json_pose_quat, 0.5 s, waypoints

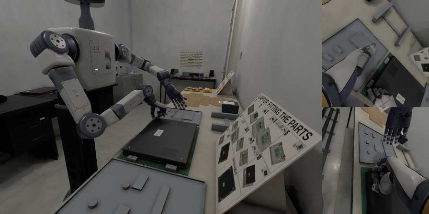R 380 152 20, 2 2 -100, 49 87 3, 7, tips 12 32 108, 23 62 108, 6 45 70, -9 41 62, -21 41 56. L 465 256 111, 30 -81 -50, -54 -58 61, 30, tips 56 -104 74, 27 -143 97, 4 -154 102, -18 -145 97, -40 -123 85. Base. Camera 688 -690 380, -31 90 -30, 94 33 3
{"right": {"position": [0.380, 0.152, 0.020], "rotation": [0.006, 0.256, 0.967, 0.013], "gripper": 0.007, "thumb": [0.012, 0.032, 0.108], "index": [0.023, 0.062, 0.108], "middle": [0.006, 0.045, 0.070], "ring": [-0.009, 0.041, 0.062], "little": [-0.021, 0.041, 0.056]}, "left": {"position": [0.465, 0.256, 0.111], "rotation": [0.420, 0.847, -0.184, 0.267], "gripper": 0.030, "thumb": [0.056, -0.104, 0.074], "index": [0.027, -0.143, 0.097], "middle": [0.004, -0.154, 0.102], "ring": [-0.018, -0.145, 0.097], "little": [-0.040, -0.123, 0.085]}, "base": [0.000, 0.000, 0.000]}

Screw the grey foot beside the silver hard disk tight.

{"right": {"position": [0.380, 0.154, 0.019], "gripper": 0.012, "thumb": [0.019, 0.029, 0.107], "index": [0.018, 0.067, 0.108]}, "left": {"position": [0.465, 0.256, 0.110], "gripper": 0.029, "thumb": [0.057, -0.104, 0.074], "middle": [0.004, -0.153, 0.103], "ring": [-0.018, -0.145, 0.098], "little": [-0.040, -0.122, 0.085]}}
